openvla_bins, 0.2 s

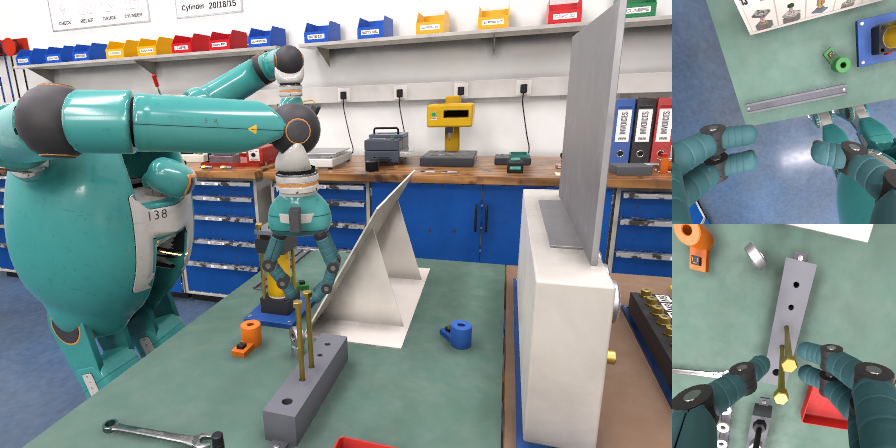R -48 97 710, 4 96 26, 100 -2 -8, 24, tips 0 -21 145, 12 20 146, -12 20 147. L -108 -177 1233, 4 96 27, -56 24 -79, 41, tips 0 30 129, 12 -28 130, -12 -28 130. Base. Camera 457, -4 -96 -26

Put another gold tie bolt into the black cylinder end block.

128 128 128 128 128 128 31 128 132 128 128 124 128 128 124 128 128 128 128 128 128 128 83 128 128 128 128 128 128 128 128 128 128 128 128
